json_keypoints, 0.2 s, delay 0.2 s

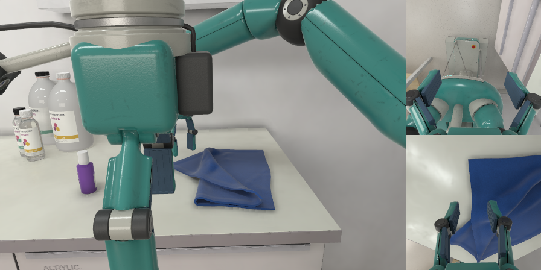R 447 -569 973, 1 0 -100, -75 -66 0, 45. L 434 -68 1098, 0 0 -100, 0 -100 0, 96. Camera 393 113 1232, 0 -95 -32, -100 1 -3
{"right": {"points": [446.6, -568.4, 1093.4, 471.9, -547.0, 973.5, 422.9, -590.3, 973.3]}, "left": {"points": [433.5, -67.8, 1218.2, 433.5, -126.0, 1098.3, 433.5, -10.0, 1098.1]}}

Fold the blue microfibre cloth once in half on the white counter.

{"right": {"points": [477.6, -596.1, 1088.2, 495.4, -575.5, 967.3, 454.9, -621.7, 969.1]}, "left": {"points": [433.5, -67.9, 1218.3, 433.4, -126.0, 1098.3, 433.4, -10.0, 1098.2]}}
